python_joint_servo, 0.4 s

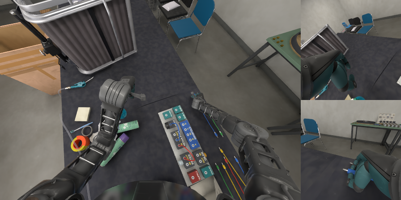R joints 42 38 -88 55 4 -42 154, 606 -415 20, 47 17 -87, 35 -94 1, 1, tips 18 34 106, 18 57 108, 6 43 69, -10 40 61. L joints 20 1 -27 131 -7 -115 23, 450 90 419, 0 0 -100, -100 0 0, 11, tips 18 -28 106, 18 -65 107, 6 -43 75, -10 -41 66. Torso joints 506. Base. Head 0 69. Camera 216 0 894, 36 0 -93, 0 -100 0
right.servo_j([0.741, 0.671, -1.532, 0.963, 0.066, -0.737, 2.693])
right.gripper.move(0.001)
right.move_thumb(0.018, 0.034, 0.106)
right.move_index(0.018, 0.057, 0.108)
right.move_middle(0.006, 0.043, 0.069)
right.move_ring(-0.010, 0.040, 0.061)
left.servo_j([0.355, 0.020, -0.474, 2.284, -0.126, -2.012, 0.407])
left.gripper.move(0.011)
left.move_thumb(0.018, -0.028, 0.106)
left.move_index(0.018, -0.065, 0.107)
left.move_middle(0.006, -0.043, 0.075)
left.move_ring(-0.010, -0.041, 0.066)
torso.move(0.506)
base.move(0.000, 0.000, 0.000)
head.move(0.000, 1.200)

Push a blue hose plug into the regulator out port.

right.servo_j([0.749, 0.702, -1.524, 1.022, 0.079, -0.763, 2.675])
right.gripper.move(0.000)
right.move_thumb(0.019, 0.041, 0.103)
right.move_index(0.021, 0.047, 0.104)
right.move_middle(0.006, 0.043, 0.064)
right.move_ring(-0.010, 0.042, 0.056)
left.move_thumb(0.017, -0.028, 0.106)
